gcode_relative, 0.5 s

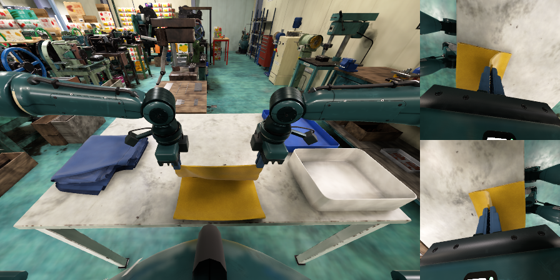R 407 -159 163, 11 0 -99, -99 0 -11, 3. L 401 102 164, 10 0 -99, 99 0 10, 4. Base. Head 0 40. Camera 114 0 503, 77 0 -64, 0 -100 0

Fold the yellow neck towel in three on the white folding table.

T1 G91 G1 X-11.8 Y0.1 Z-16.7 A0.0 B-1.3 C0.0 S5.1
T2 G91 G1 X-11.9 Y-0.1 Z-16.8 A0.0 B-1.8 C0.0 S5.9
